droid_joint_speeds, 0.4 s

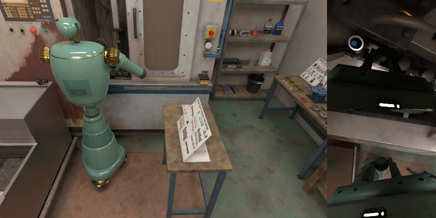R joints 27 45 -54 138 73 -116 86, 320 -158 1047, 32 13 -94, 37 -93 0, 37. L joints 54 -3 -54 63 55 -107 94, 560 11 1029, 35 8 -93, 21 -98 0, 37. Torso joints 497. Base. Camera -1435 -532 1991, 79 -6 -61, -5 -100 3

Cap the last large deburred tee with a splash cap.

[0.00, 0.00, 0.00, 0.01, 0.00, 0.00, 0.01, 0.76, 0.01, 0.00, 0.03, 0.05, 0.03, -0.07, 0.03, 0.76, 0.000, 0.000, 0.000, 0.000]
